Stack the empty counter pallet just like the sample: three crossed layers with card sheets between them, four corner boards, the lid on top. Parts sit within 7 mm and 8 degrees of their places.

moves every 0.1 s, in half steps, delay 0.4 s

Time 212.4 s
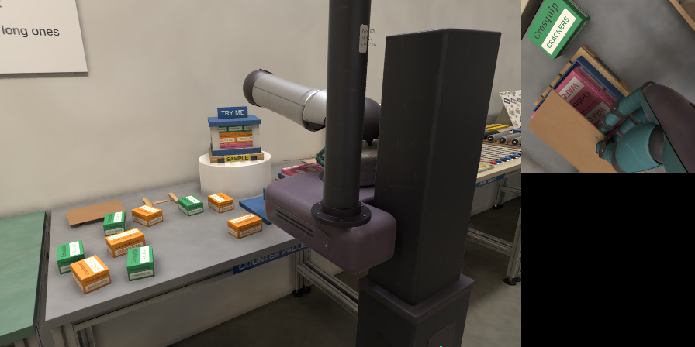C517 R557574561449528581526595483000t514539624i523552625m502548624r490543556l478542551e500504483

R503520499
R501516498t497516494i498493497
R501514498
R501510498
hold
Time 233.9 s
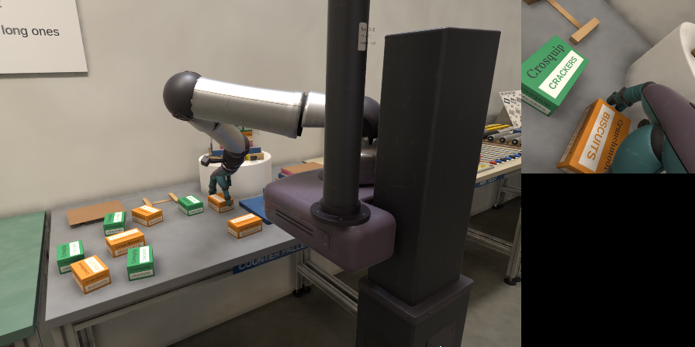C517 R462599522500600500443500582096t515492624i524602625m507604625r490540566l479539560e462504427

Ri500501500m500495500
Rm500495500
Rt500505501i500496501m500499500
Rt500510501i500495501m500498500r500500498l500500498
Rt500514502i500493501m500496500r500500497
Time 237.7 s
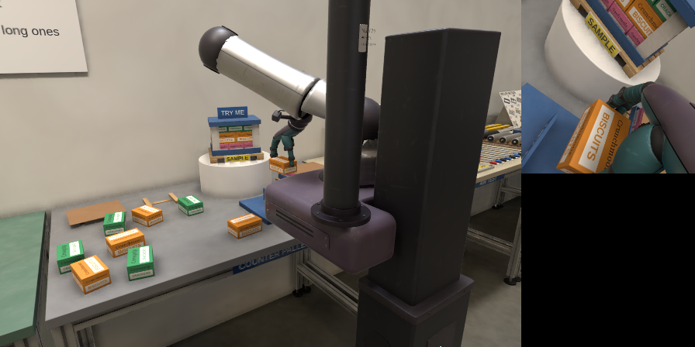C517 R522566529500600501447500584083t515498625i524595626m507596625r490542556l478541552e481481453

R519512620
R504514618502504501500
R497516615
R494518607
R494518597
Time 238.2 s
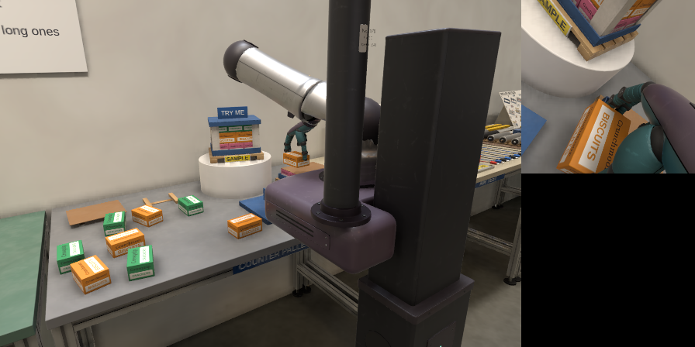C517 R533568551500600500448500585083t515498625i524595626m507596625r490542556l478541552e492488470

R496518576
R497524551
R496526526
R496524511e501526509
R499518504
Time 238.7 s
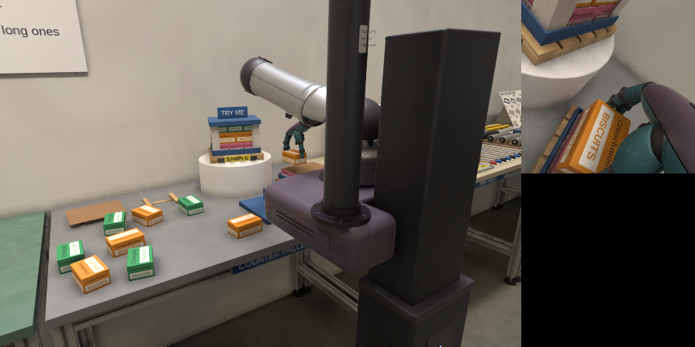C517 R532571573500600500449500586082t515498625i524595626m507596625r490542556l478541552e501497481

hold
hold
hold
hold
hold
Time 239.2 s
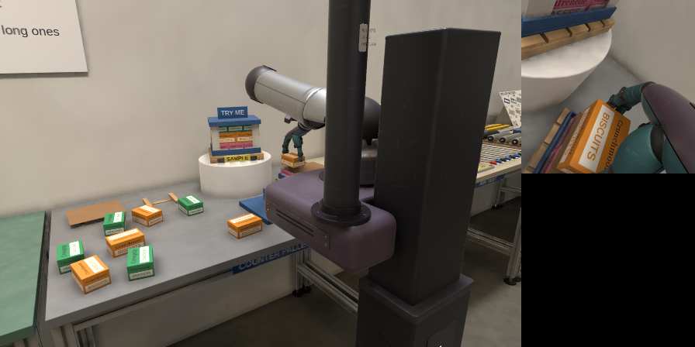C517 R532576576500600501449499586082t515498625i524595626m507596625r490542556l478541552e502501483

hold
R500498496
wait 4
R498502499
R498508499500502500500
R496514500
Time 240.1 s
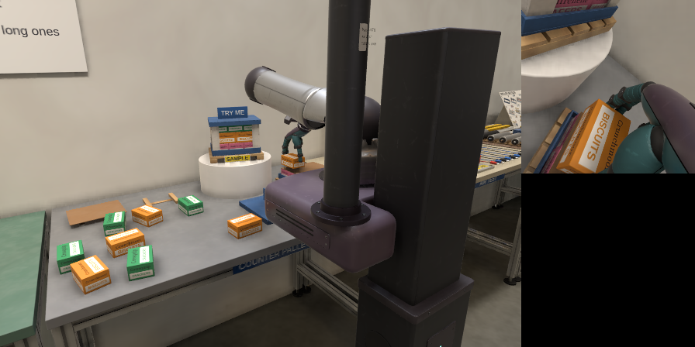C517 R532576576500600501449499586082t515498625i524595626m507596625r490542556l478541552e502501483

R497516501
R498516499
R501514498
R501508498
hold
hold
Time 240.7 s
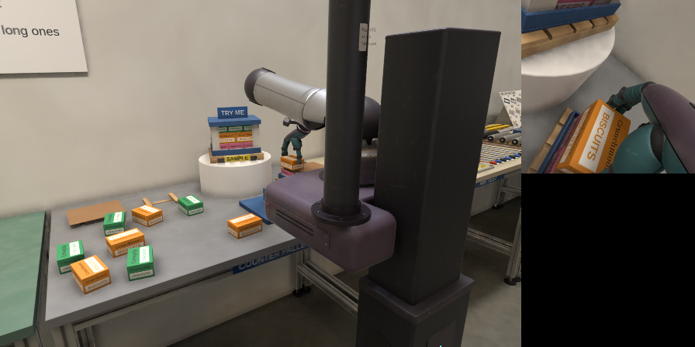C517 R531579577500600501450499586082t515498625i524595626m507596625r490542556l478541552e502503483

Rt501510501m499494500r500501499l500501499
hold
hold
hold
R501498496
R503498497
